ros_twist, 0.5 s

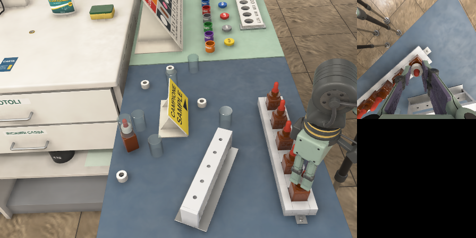R 468 230 108, 0 0 -100, 67 74 0, 25. Base. Camera 697 639 715, 5 -70 -71, -100 1 -8

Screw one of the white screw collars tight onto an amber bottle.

twist: {linear: {x: 0.002, y: 0.000, z: -0.008}, angular: {x: 0.00, y: 0.00, z: -0.14}}
gripper: {position: 0.023}
cmd_vel: {linear: {x: 0.000, y: 0.000}, angular: {z: 0.000}}
